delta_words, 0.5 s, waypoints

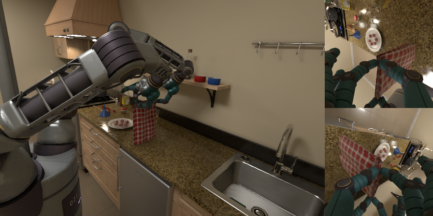R -139 326 1098, -43 69 58, -68 -67 31, 1, tips 0 -16 232, 37 124 232, 0 13 234, -37 124 232. L -25 327 1238, -54 72 44, 57 69 -45, 0, tips 0 15 232, 37 -125 232, 0 -13 235, -37 -125 232. Camera 669, 2 31 95, 100 -7 0

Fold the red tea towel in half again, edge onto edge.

R left 72 up 15 away 62 tipaway 1 close 1t500510495m500485494r500501500 L left 73 up 16 away 64 tipaway 0 close 1t500489496i500500500m500519492
